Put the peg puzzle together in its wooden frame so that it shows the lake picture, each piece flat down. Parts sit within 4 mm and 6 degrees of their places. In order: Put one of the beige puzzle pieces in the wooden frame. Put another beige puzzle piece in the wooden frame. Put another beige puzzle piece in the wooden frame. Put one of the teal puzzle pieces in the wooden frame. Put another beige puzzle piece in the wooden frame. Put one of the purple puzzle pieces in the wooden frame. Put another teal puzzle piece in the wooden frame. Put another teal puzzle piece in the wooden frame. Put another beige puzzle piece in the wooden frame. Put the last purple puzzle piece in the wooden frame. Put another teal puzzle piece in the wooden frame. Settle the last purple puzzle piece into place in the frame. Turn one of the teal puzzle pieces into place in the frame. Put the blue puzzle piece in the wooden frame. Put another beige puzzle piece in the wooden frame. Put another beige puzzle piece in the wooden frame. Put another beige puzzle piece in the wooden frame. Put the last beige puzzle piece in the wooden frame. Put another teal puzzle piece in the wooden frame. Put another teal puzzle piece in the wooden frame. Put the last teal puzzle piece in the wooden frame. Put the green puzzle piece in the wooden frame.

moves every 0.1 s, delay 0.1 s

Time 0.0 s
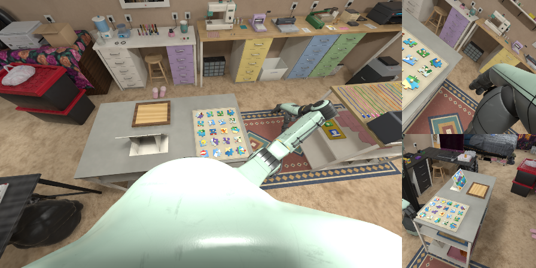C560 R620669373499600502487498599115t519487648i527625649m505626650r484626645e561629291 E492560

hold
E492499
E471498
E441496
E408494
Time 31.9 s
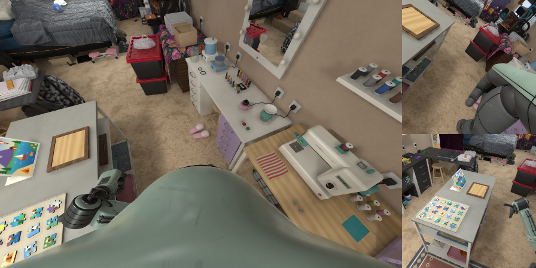C558 R405672284500600501474499596016t520532649i520581650m508553590r486548579e483664243 E500557

B554504551
B552503547
B549503544
R499501499 B546503542
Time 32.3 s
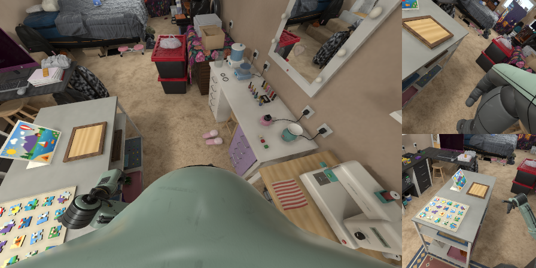C558 R404672284500600501474499596016t520532649i520581650m508553590r486548579e482664243 E500557

B543502537
B539502533
B535502531
B532501526
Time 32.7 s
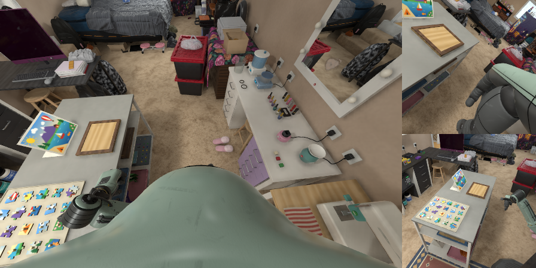C558 R404672285500600501473499596016t520532649i520581650m508553590r486548579e482664245 E500557

B529501521
B525501519
R501501505 B520501515
B516501511
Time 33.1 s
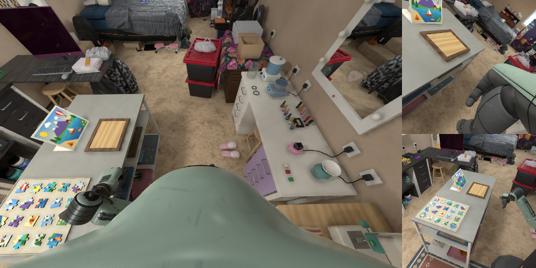C558 R405672286500600501474499596016t520532649i520581650m508553590r486548579e482664245 E500557

R500499495 B512500508
B508500505
B503500504
B501500504
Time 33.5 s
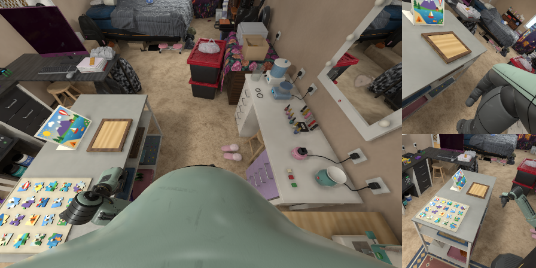C557 R405672287500600501474499596016t520532649i520581650m508553590r486548579e483664247 E500557

B502500507
B503500512
B504500517
B506501521
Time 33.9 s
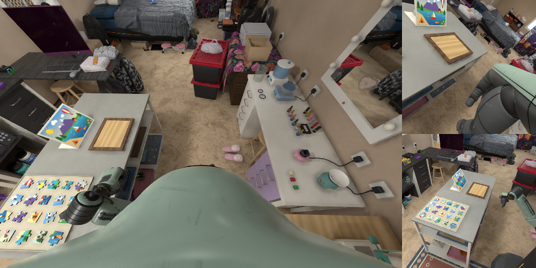C557 R405672287500600501474499596016t520532649i520581650m508553590r486548579e483664247 E500557

B508501524
B509501527
B510501531
B512501535
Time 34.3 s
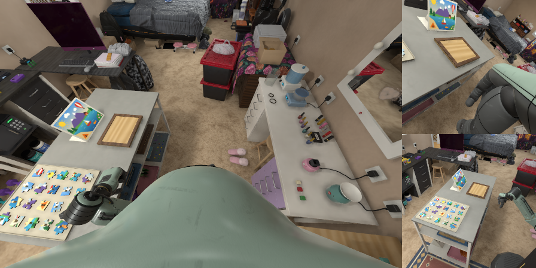C557 R405672287500600501474499596016t520532649i520581650m508553590r486548579e483664247 E500557

B513501539
R499500500 B514501543
B515501547
B517501550
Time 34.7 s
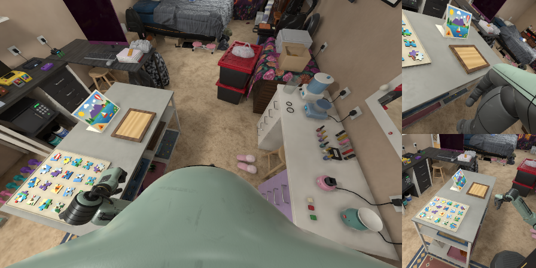C557 R404672287500600501474499596016t520532649i520581650m508553590r486548579e482664247 E500557

B518501553
B518501555
B519501558
B520501561
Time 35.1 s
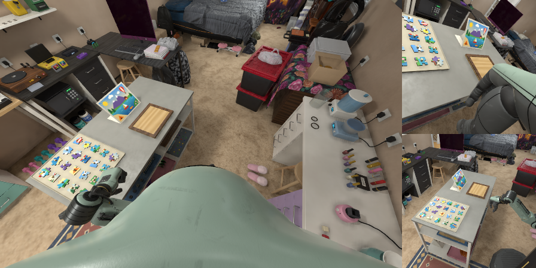C557 R404672287500600501474499596016t520532649i520581650m508553590r486548579e482664247 E500557

B520502563
B520502565
B521502565
B522502566
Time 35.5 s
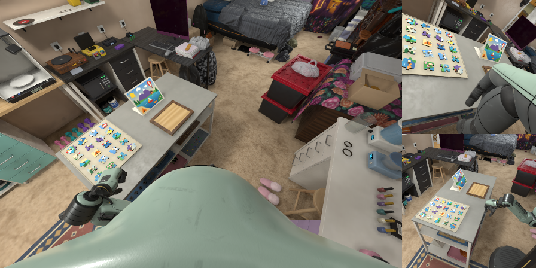C557 R404672287500600501474499596016t520532649i520581650m508553590r486548579e482664247 E500557

B522502566
R500500500 B522502566
B522502566
B522502566
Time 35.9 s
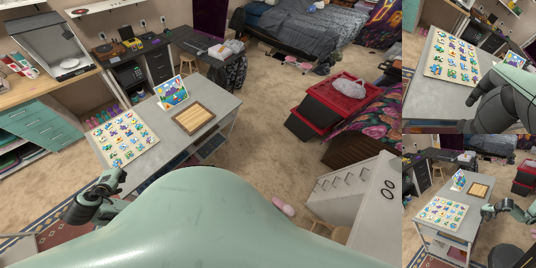C557 R404672287500600501474499596016t520532649i520581650m508553590r486548579e482664247 E500557

B521502565
B521502564
B521502563
B520502561
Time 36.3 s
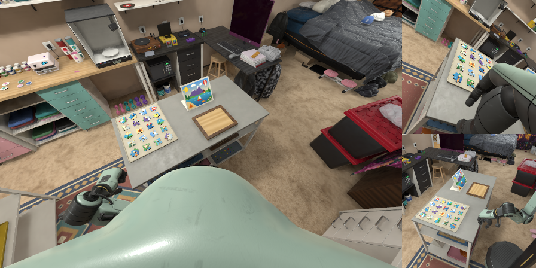C557 R404672287500600501474499596016t520532649i520581650m508553590r486548579e482664247 E500557

B519502559
B519502557
B519501555
B517501551
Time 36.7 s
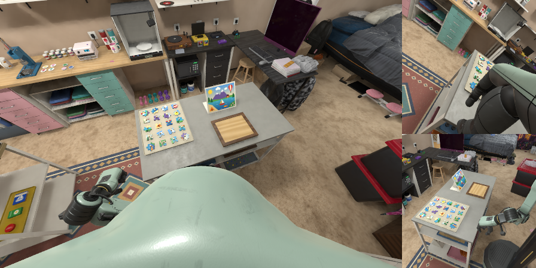C557 R404672287500600501474499596016t520532649i520581650m508553590r486548579e482664247 E500557

B516501550
B515501548
B515501544
B513501540
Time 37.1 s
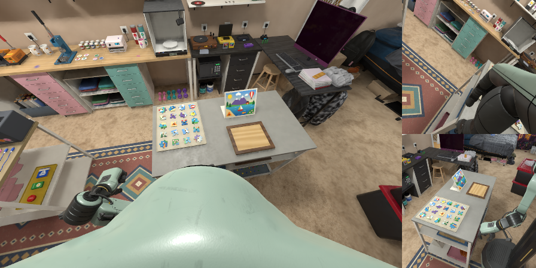C557 R404672287500600501474499596016t520532649i520581650m508553590r486548579e482664247 E500557

B512501537
B511501534
B509501531
B507501528
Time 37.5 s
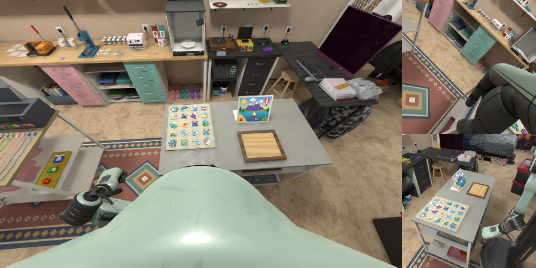C557 R404672288499600502474498596016t520532649i520581650m508553590r486548579e481665249 E500557

R498503505 B506501524
R498504506 B505501518
B504501513
B503501508
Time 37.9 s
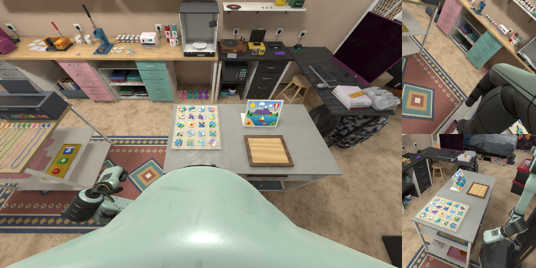C557 R405672289500600501474499596016t520532649i520581650m508553590r486548579e483665250 E500557

hold
hold
hold
R498502502
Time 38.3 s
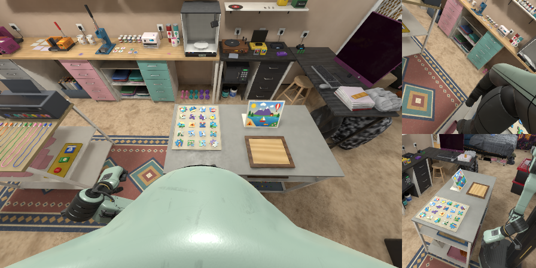C557 R405672290500600501474499596016t520532649i520581650m508553590r486548579e482665251 E500557

hold
hold
hold
hold
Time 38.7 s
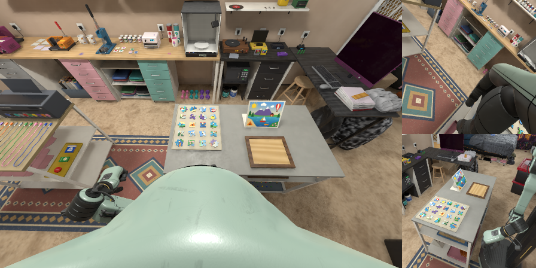C557 R404672290499600501474499596016t520532649i520581650m508553590r486548579e482665250 E500557

hold
B504500499
B514500498
B525500494
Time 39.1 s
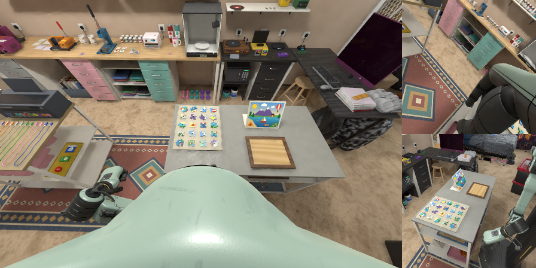C557 R405672290500600502474498596016t520532649i520581650m508553590r486548579e482665252 E500557

B528499487
B520499486
hold
hold
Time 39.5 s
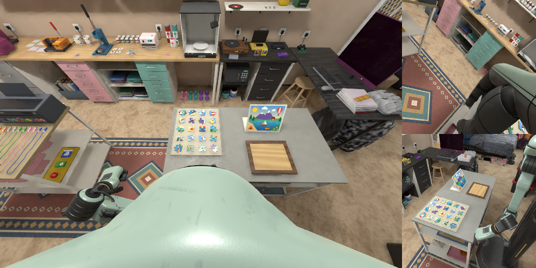C558 R404672288499600500474499596016t520532649i520581650m508553590r486548579e480664246 E500557

hold
hold
hold
hold
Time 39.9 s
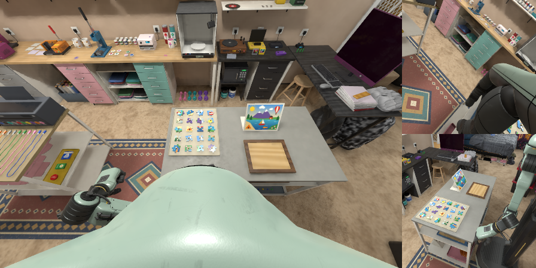C557 R400672287500600501474499596016t520532649i520581650m508553590r486548579e476664247 E500557

hold
hold
hold
hold
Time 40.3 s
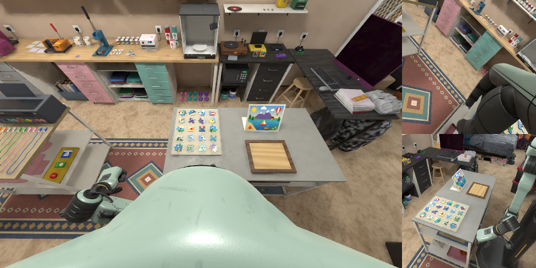C557 R405672290500600502474498596016t520532649i520581650m508553590r486548579e483665252 E500557

R505501509 B500500500
R504501509
R506501512500501500500
R509500518500502500500
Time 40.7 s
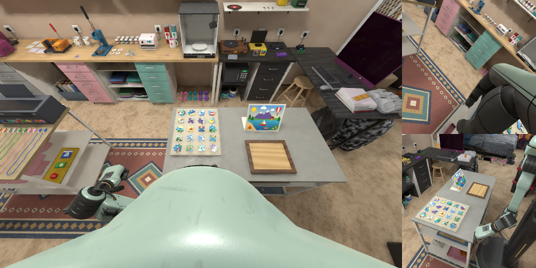C557 R406672292499600501474499597016t520532649i520581650m508553590r486548579e481665250 E500557

R515500525500503500500
R520500531500503500500
R526499536500504500500
R530497539500504500500
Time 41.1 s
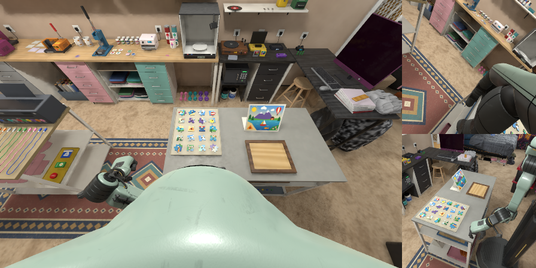C557 R417671306499600501479499598016t520532649i520581650m508553590r486548579e488665253 E500557

R530498539501504500500
R528499538501504500500
R526499537501504499500
R525499536501504499500
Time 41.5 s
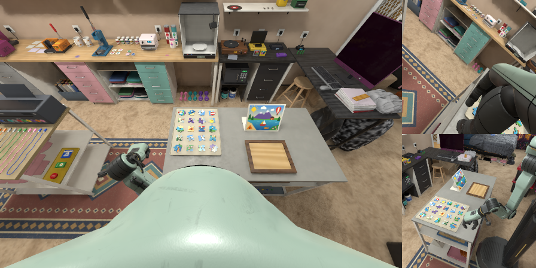C557 R428669321498600501485499599016t520532649i520581650m508553590r486548579e488665254 E500557

R526499535501504499500
R528499535501504499500
R529499535501504500500
R530499535500504500500
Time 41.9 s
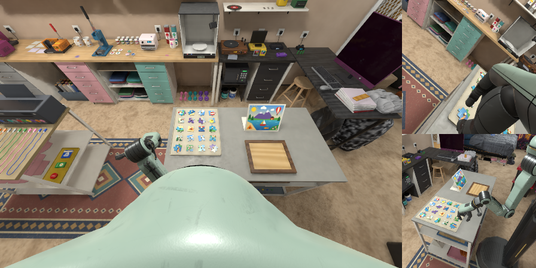C557 R441668337498600501490499600016t520532649i520581650m508553590r486548579e489665258 E500557

R531499535500504499500
R532500535501505499500
R533500535501505500500
R533500534501505500500
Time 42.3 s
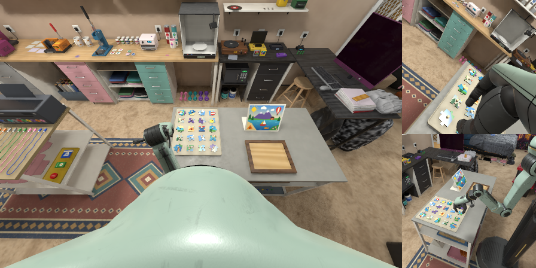C557 R457667352498600501497499600016t520532649i520581650m508553590r486548579e491664265 E500557

R533499533501505499500
R532500532500505499500
R532500532500505499500
R533500532501505499500
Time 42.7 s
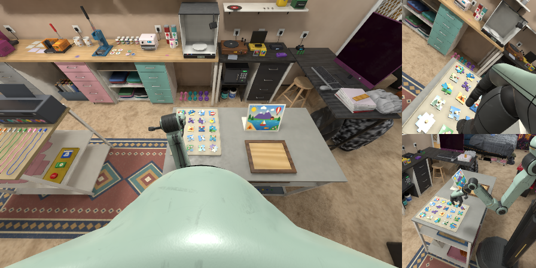C557 R471666365498600500504500600016t520532649i520581650m508553590r486548579e491662273 E500557

R532499532501505499500
R531499530501505499500
R527499527501504499500
R523499523501504499500
